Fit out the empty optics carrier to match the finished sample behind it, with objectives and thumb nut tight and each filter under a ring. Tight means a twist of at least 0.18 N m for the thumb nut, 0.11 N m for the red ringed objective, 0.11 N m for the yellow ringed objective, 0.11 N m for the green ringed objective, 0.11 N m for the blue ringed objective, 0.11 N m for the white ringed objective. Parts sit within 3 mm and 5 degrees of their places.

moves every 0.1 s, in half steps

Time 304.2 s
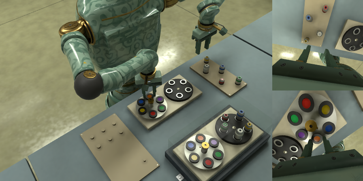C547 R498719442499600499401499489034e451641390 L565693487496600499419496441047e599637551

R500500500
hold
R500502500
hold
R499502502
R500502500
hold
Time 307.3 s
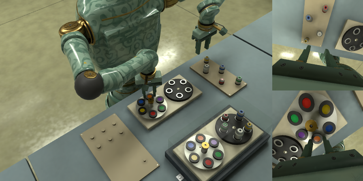C547 R498719442499600499401499489034e451641390 L565693487496600499419496441047e600637551

R499500502500500500508
hold
R500498500
R500496500
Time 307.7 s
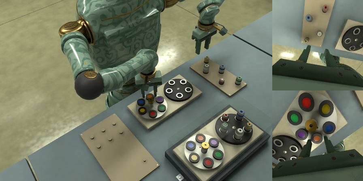C547 R498719443499600499401499489042e451641390 L565693487496600499419496441047e600637551

R498484499
R498470499
R498456499
R499442497
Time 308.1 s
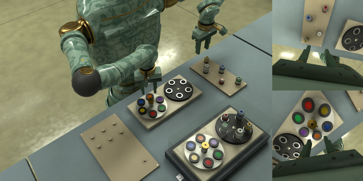C547 R498712442500600499401500489042e450638390 L565693487496600499419496441047e600637551

R495430490
R486426477499498502505
R475438458
R467454444502500501513
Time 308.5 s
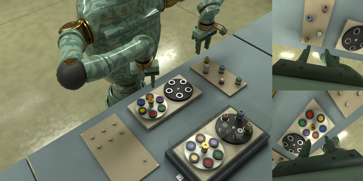C547 R494697435499600499401499488059e441628389 L565693487496600499419496441047e599637551

R461466430
R458474424500500500513
R458480424
R457482426499500502512
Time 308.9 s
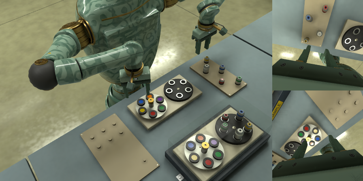C547 R485692419500600500401500488084e421626388 L565693487496600499419496441047e599637551

R457482426
R457482426499498502513
R458480424
R460480425499500502510
